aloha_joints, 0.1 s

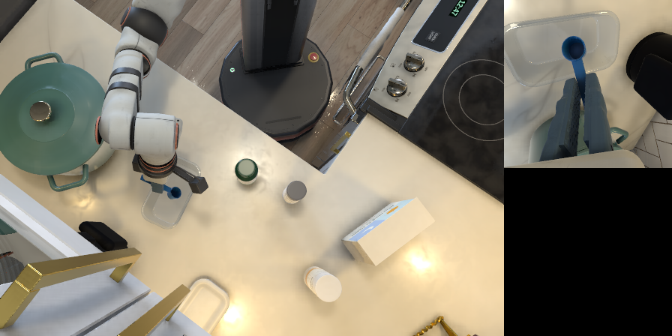R joints 34 44 84 -151 103 -78, 497 -386 134, 26 -24 -94, 89 -32 33, 11. Torso joints 867. Camera 617 -210 936, -15 3 -99, 16 99 0
[0.589, 0.773, 1.473, -2.640, 1.798, -1.366, 0.11, 0.867]

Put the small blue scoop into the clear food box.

[0.591, 0.773, 1.471, -2.640, 1.799, -1.367, 0.00, 0.867]
